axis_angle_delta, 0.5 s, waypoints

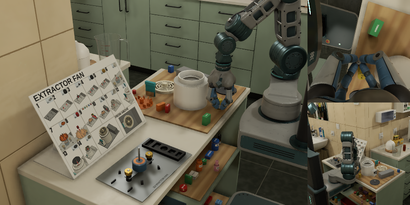R 298 -6 56, 0 0 -100, 86 -51 0, 14, tips 0 -17 156, 16 0 155, 0 16 155, -17 0 155. Base. Camera -175 1287 797, 46 -75 -47, -86 -51 -1

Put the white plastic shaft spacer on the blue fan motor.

position: 0.5 1.3 2.6; rotation: -0.67 0.74 0.09 0.1; gripper: 1.4; thumb: 0.0 0.0 0.0; index: -0.1 0.0 0.0; middle: 0.0 0.0 0.0; ring: 0.1 0.0 -0.1
base: 0.0 0.0 0.0
